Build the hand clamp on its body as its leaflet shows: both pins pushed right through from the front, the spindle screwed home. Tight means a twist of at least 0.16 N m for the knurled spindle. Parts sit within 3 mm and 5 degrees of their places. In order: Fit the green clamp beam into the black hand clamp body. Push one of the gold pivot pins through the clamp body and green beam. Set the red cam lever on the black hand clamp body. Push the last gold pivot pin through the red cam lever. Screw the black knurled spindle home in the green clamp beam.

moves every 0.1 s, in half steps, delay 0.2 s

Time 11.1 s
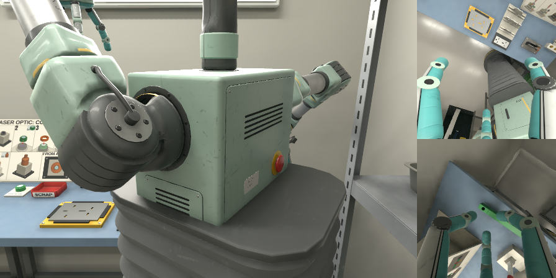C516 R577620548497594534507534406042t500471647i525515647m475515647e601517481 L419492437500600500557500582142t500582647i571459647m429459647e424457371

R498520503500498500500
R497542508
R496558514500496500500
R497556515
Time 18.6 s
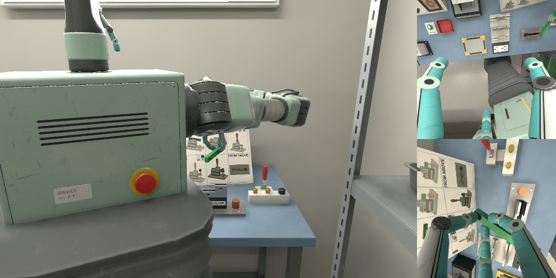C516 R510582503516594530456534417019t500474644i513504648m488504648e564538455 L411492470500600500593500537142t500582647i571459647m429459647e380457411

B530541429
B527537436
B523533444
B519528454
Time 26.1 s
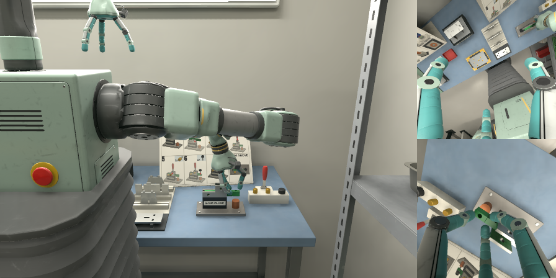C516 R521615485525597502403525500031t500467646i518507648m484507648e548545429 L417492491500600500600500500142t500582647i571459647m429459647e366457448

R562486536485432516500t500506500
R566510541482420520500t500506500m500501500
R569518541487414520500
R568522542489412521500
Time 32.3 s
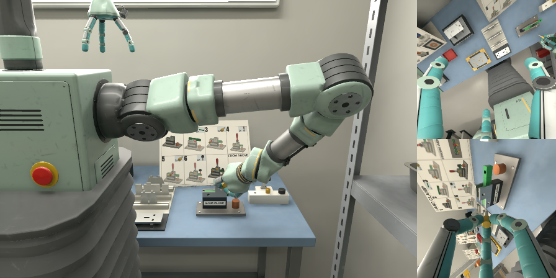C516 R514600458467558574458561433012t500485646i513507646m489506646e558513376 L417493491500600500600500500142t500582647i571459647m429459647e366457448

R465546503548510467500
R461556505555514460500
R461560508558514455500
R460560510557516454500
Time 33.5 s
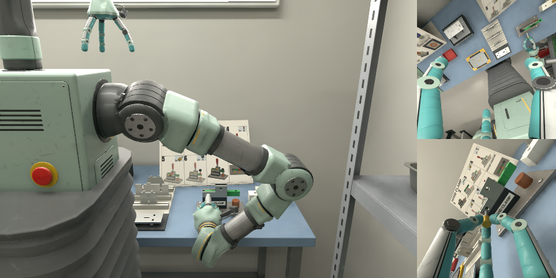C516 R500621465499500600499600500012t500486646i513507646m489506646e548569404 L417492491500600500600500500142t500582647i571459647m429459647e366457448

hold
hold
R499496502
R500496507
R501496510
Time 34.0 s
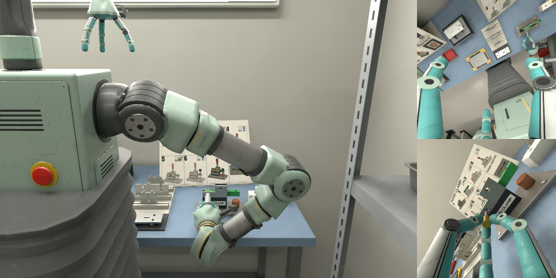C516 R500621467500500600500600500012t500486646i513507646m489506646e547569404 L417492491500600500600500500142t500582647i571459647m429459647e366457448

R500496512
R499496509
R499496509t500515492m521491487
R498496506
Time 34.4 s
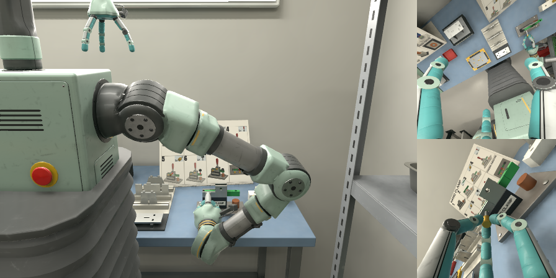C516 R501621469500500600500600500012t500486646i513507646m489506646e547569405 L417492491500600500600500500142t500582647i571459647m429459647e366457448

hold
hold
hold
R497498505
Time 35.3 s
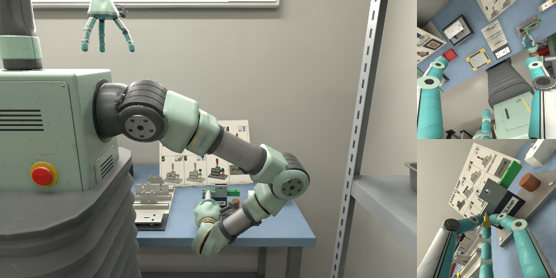C516 R501621472500500600500600500012t500486646i513507646m489506646e547569406 L417492491500600500600500500142t500582647i571459647m429459647e366457448

R497498522
R498498518
hold
R498496506
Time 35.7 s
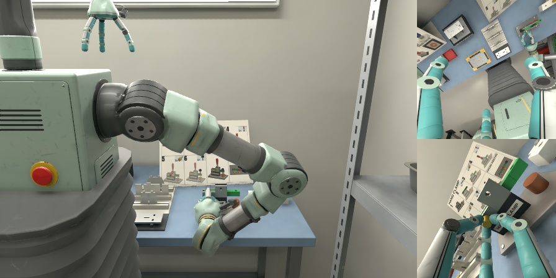C516 R501621477500500600500600500012t500486646i513507646m489506646e547569408 L417492491500600500600500500142t500582647i571459647m429459647e366457448

hold
hold
Rt500511494i484492491m516493491
R498496503500500500500t500504499i494497498m506497498
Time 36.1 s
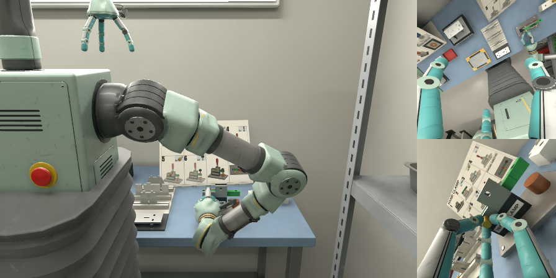C516 R501621477500500600500600500012t500486645i513507646m489506646e547569409 L417492490500600500600500500142t500582647i571459647m429459647e366457448

R499496502t500499500i501500500m499500500
Rt500498500i502501500m498501500
R499496502t500497500i502502500m498502500
R498496496t500496500i503502500m497502500
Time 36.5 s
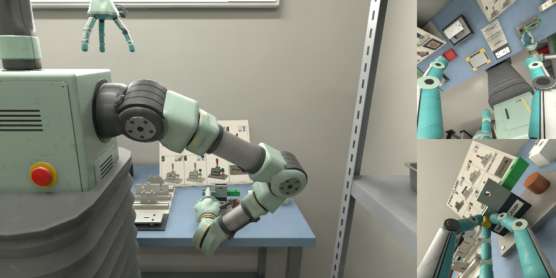C516 R501621477500500600500600500015t500484646i515508647m487507647e547569408 L417492491500600500600500500142t500582647i571459647m429459647e366457448

R498496482t500489500i510507500m488508500
R500494467498502499500i512507500m486509500
R515478448492510497500i507505500m491505500
R534454441486524496500i502501500m497501500
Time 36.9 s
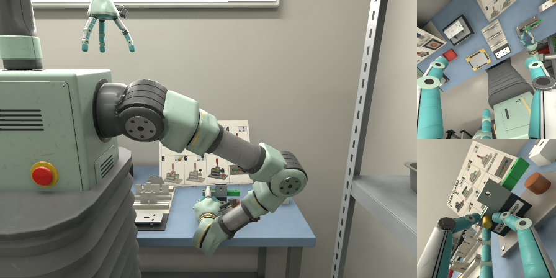C516 R501621476500500600500600500036t500474646i523513646m478513646e547569408 L417493491500600500600500500142t500582647i571459647m429459647e366457448

R560424456476540494500t500499501m501499500
R579408478467550492500
R591408514454552496500
R594420543446548505500
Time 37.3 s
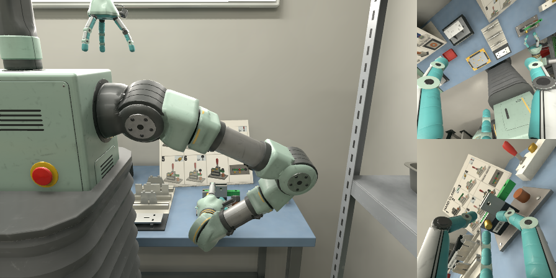C516 R509612468518512598502599488041t500472647i525514646m475514646e552561401 L417492491500600500600500500142t500582647i571459647m429459647e366457448

R594440569440540518500
R591456584439534527500
R589470594438530536500
R586478602439526539500
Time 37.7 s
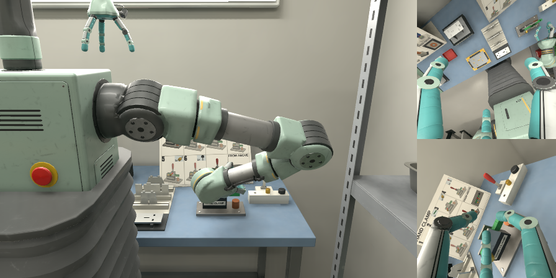C516 R524603475538538584492592462041t500472647i525514646m476514646e557548401 L417492491500600500600500500142t500582647i571459647m429459647e366457448

R583482610440524544500
R581486613442522545500
R573488608445520543500
R566490600449516541500e469510606
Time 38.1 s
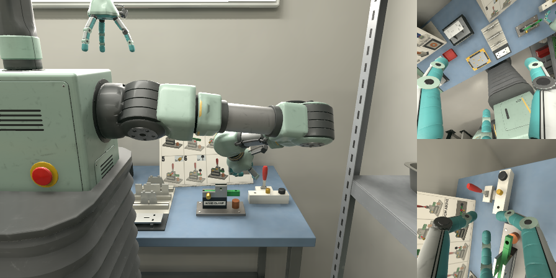C516 R540601492537571559466570437041t500472647i525514646m476514646e558536403 L417492491500600500600500500142t500582647i571459647m429459647e366457448

R557492588455514535500e461514611
R549492575461512530500e454512614
R545496563466512526500e449512607
R540498555470510524500
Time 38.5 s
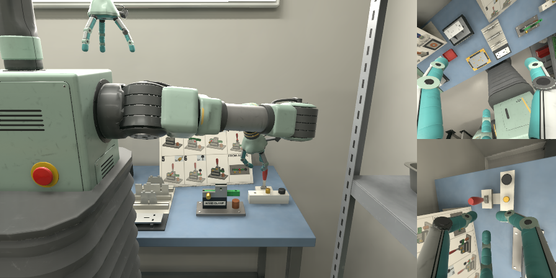C516 R551600508523592533447540426041t500472647i525514646m476514646e554537417 L417493491500600500600500500142t500582647i571459647m429459647e366457448

R536508550475510520500
R527534539480508516500
R519554526486506510500
R510562511
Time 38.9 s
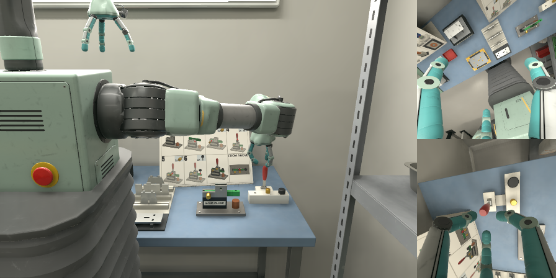C516 R557601517511598516438519424041t500472647i525514646m476514646e546539434 L417492491500600500600500500142t500582647i571459647m429459647e366457447

R503550502
R501530496
R499514494
hold
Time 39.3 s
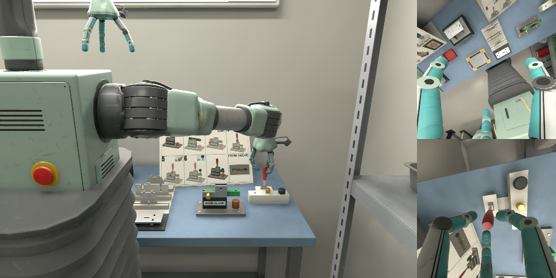C516 R559611520507599511436513424041t500472647i525514646m476514646e539543444 L417492491500600500600500500142t500582647i571459647m429459647e366457447

hold
R497498498
hold
hold
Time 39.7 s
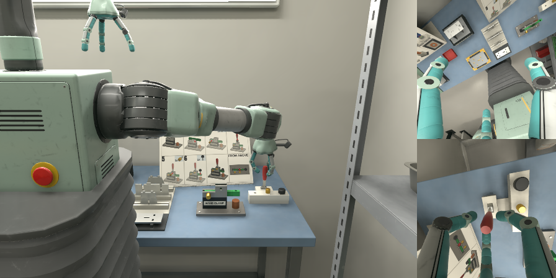C516 R559612519508599512436514424041t500472647i525514646m476514646e539544444 L417492491500600500600500500142t500582647i571459647m429459647e366457447

hold
hold
R497494493
hold
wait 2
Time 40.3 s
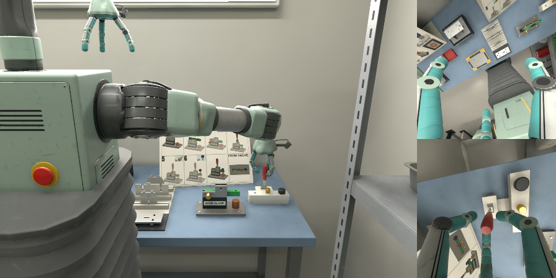C516 R559613520508599512436514424041t500472647i525514646m476514646e538544444 L417492491500600500600500500142t500582647i571459647m429459647e366457447

Rt500503500i498499500m502499500
Rt500506500i496498500m504498500
Rm504498500
Rt500506500i496498500m504498500
Rt500506500i496498500m504498500
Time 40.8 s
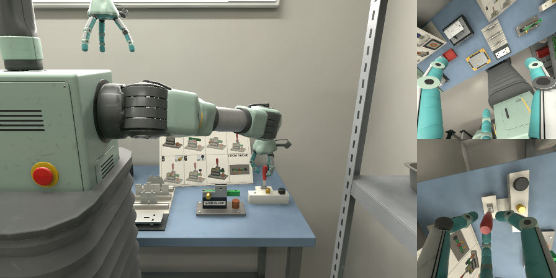C516 R559613519508599512436514424036t500475647i523513646m477513646e539544444 L417492491500600500600500500142t500582647i571459647m429459647e366457447

Rt500506500i496498500m504498500
Rt500506500i496498500m504498500
Rt500506500i496498500m504497500
Rt500506499i496498500m504497500
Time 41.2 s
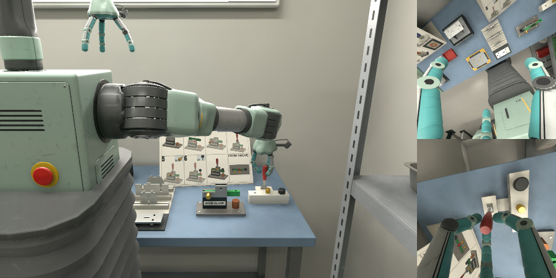C516 R559613519508599512436514424024t500482647i518511646m482511646e539544444 L417492491500600500600500500142t500582647i571459647m429459647e366457447

Rt500503499i498498499m503498499
Rt500510494i487492493m513493493
Rt500518489i478487485m522487485
Rt500521487i474485482m526485482
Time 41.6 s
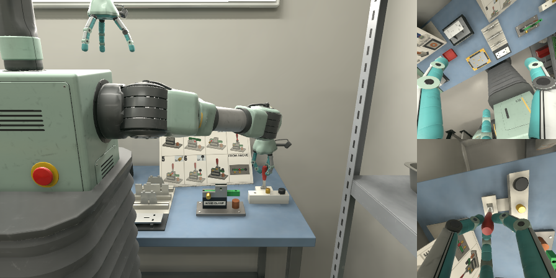C516 R559612519508599512436514424018t500486647i516510647m485509647e539544444 L417492491500600500600500500142t500582647i571459647m429459647e366457447

hold
R496492495t500519489
R496488495
R496482495
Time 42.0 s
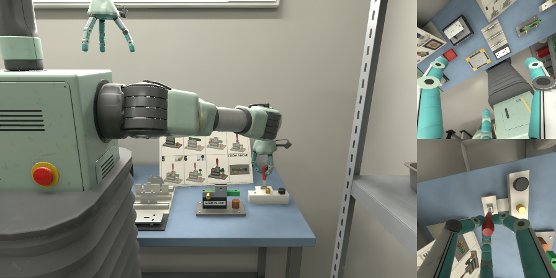C516 R559613519508599512436514424015t500488646i515509646m486508646e539544444 L417492491500600500600500500142t500582647i571459647m429459647e366457447

R498470496
R497458498
R497450498
R497452498
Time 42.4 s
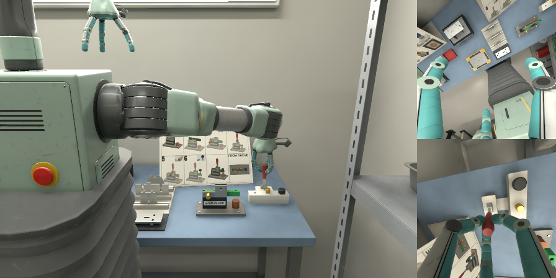C516 R559610519508599512436514424015t500488646i515509646m486508646e539544443 L417492491500600500600500500142t500582647i571459647m429459647e366457447

R498460496
R498472496
hold
R497490498
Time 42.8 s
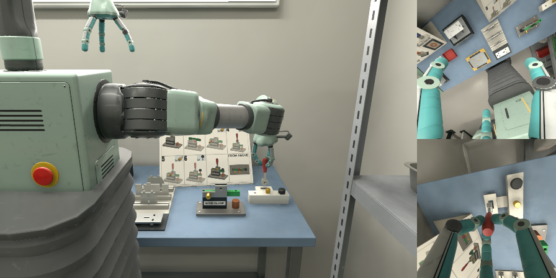C516 R559604519508599512436514424015t500488646i515509646m486508646e540541443 L417492491500600500600500500142t500582647i571459647m429459647e366457447

hold
hold
Rm526487482
hold
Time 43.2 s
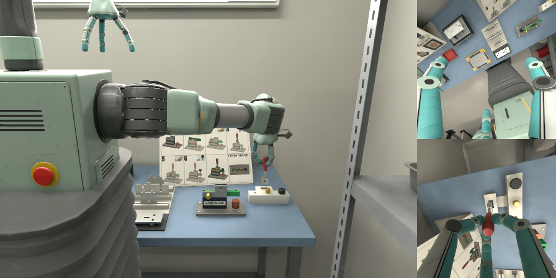C516 R559603519508599512436514424015t500488646i515509646m486508646e541540443 L417492491500600500600500500142t500582647i571459647m429459647e366457447

R492486490
R481466478503498502500
R467440459507496507500
R450416438513494513500
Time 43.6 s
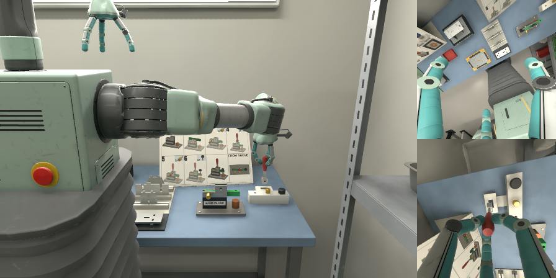C516 R559602519508599512436514424015t500488646i515509646m486509646e541540442 L417492491500600500600500500142t500582647i571459647m429459647e366457447

R433408420520494518500
R418416403522492521500
R407436391523492523500
R398456385524490525500
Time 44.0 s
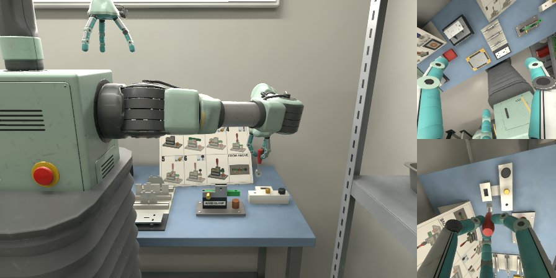C516 R551590510501598520437516424015t500488646i515509646m486509646e549536430 L417492491500600500600500500142t500582647i571459647m429459647e366457447

R396472382525492524500
R396482382523492523500
R398490385522492521500
R408500396518492519500
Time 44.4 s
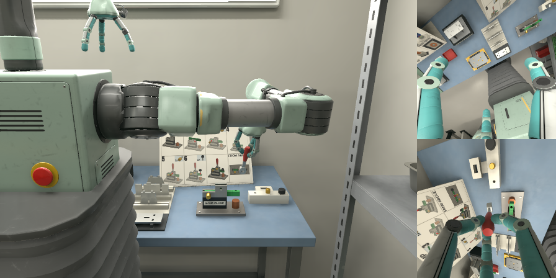C516 R535583493488594533439520423015t500488646i515509646m486509646e558530407 L417492491500600500600500500142t500582647i571459647m429459647e366457447

R425510417513494516500
R453518448
R478520476504498505500
R493516493
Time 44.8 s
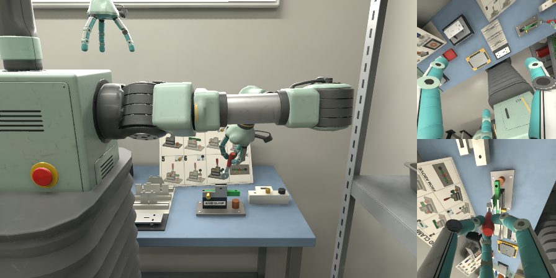C516 R520583477479588542440522423015t500488646i515509646m486509646e560523389 L417492491500600500600500500142t500582647i571459647m429459647e366457448

R497510498
hold
hold
Rt500518490
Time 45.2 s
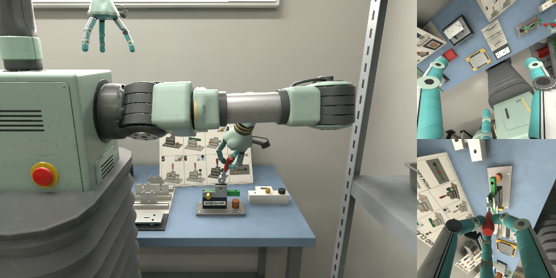C516 R519586476477587543440522423015t500488646i515509646m486509646e560523387 L417493491500600500600500500142t500582647i571459647m429459647e366457448

hold
hold
hold
hold
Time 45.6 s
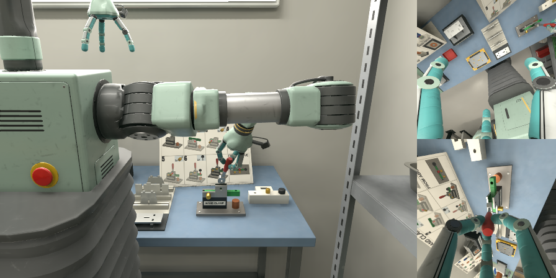C516 R519586476477587543440522423015t500488646i515509646m486509646e560522387 L417492491500600500600500500142t500582647i571459647m429459647e366457448

hold
R498496499
R498498499
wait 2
R498496499
hold
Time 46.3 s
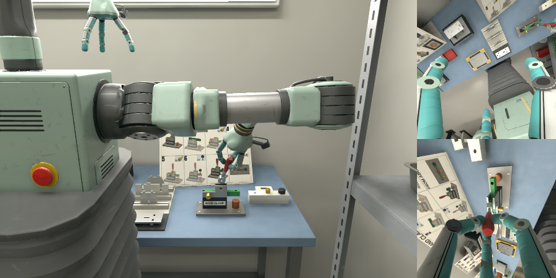C516 R519587476477587543440522423015t500488646i515509646m486509646e560523387 L417492491500600500600500500142t500582647i571459647m429459647e366457448

Ri474486482
hold
R498502499501500503500
R499508502
R498510499499500504500
R498506496496500502500
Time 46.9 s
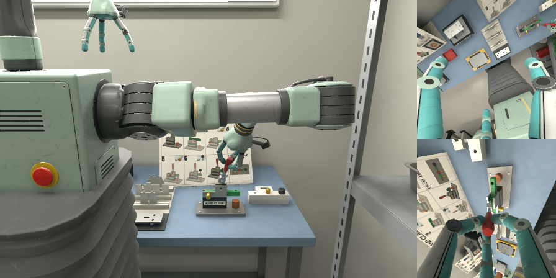C516 R519587476477587543440522423015t500488646i515509646m486509646e560523387 L417492491500600500600500500142t500582647i571459647m429459647e366457448

R498498503487500501500
R497492515474500500500
R497490529464500500500
R496492536458500499500
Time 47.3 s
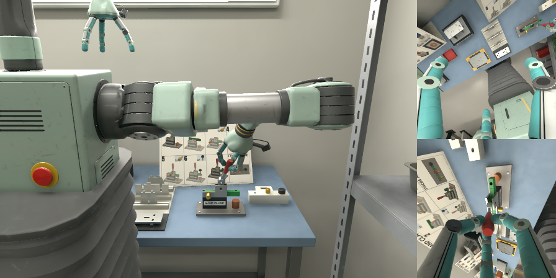C516 R519588476475588540440518422015t500488646i515509646m486509646e560524390 L417492491500600500600500500142t500582647i571459647m429459647e366457448

R496494536461500498500e484536604
R492496533464500496500
R492498526473500494500
R491502518480500494500
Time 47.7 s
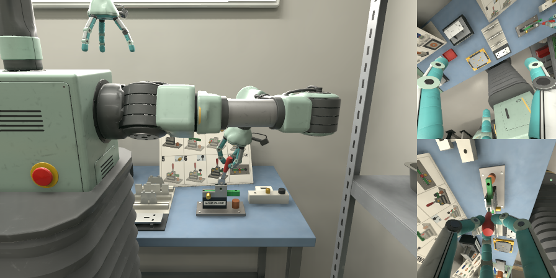C516 R519588481475594522439502420015t500488646i515509646m486509646e559530402 L417492491500600500600500500142t500582647i571459647m429459647e366457448

R493504510487500494500
hold
R497498501
hold
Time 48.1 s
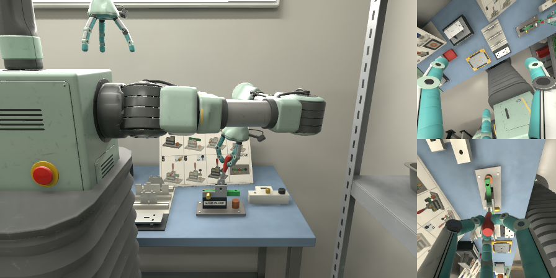C516 R518589485478597508439493421015t500488646i515509646m486509646e556532413 L417492491500600500600500500142t500582647i571459647m429459647e366457448

hold
R485502497500500486500
R471508497498502470500
R461514498499500458500
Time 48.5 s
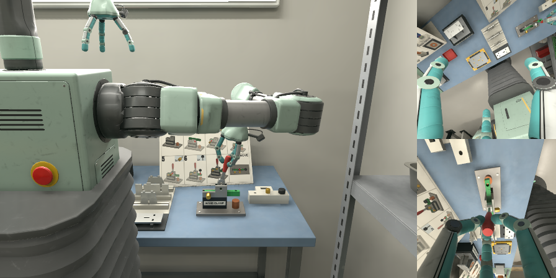C516 R518589485478597507439493421015t500488646i515509646m486509646e556533415 L417492491500600500600500500142t500582647i571459647m429459647e366457448

R461514498500500460500
R472514499501500472500
R485512497
R495508497
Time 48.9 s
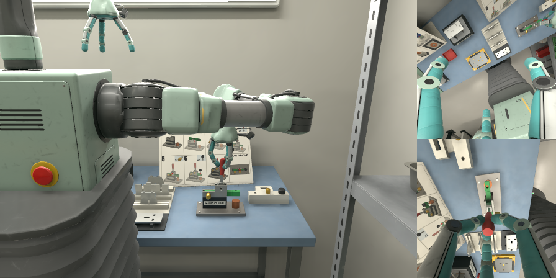C516 R513592485501600507439506421015t500488646i515509646m486509646e553534423 L417492491500600500600500500142t500582647i571459647m429459647e366457448

hold
hold
Rt500517491m526487482
hold
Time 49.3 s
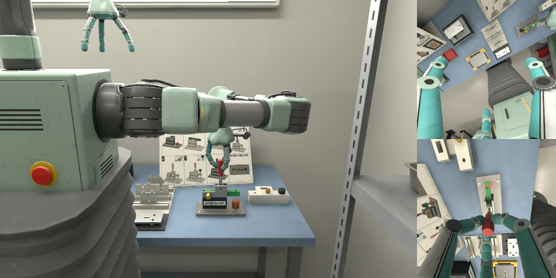C516 R513593485503600507439507421015t500488646i515509645m486509646e552535424 L417492490500600500600500500142t500582647i571459647m429459647e366457448

hold
Rt500509496i486493493m514493493
Rt500500499i499500500m501500500
R499500497t500499500i501501500m499501500
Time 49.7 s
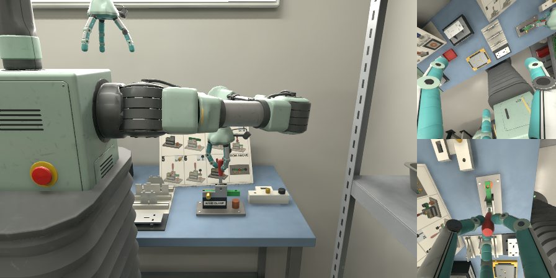C516 R512593485503600507439507421016t500488646i515509646m486509646e552535424 L417492491500600500600500500142t500582647i571459647m429459647e366457448

Rt500498500i502501500m498501500
R498496499t500497500i503502500m497501500
R497492498t500489500i507504500m493504500
R497480498t500487500i509505500m491505500
R498464496i505502500m494503500
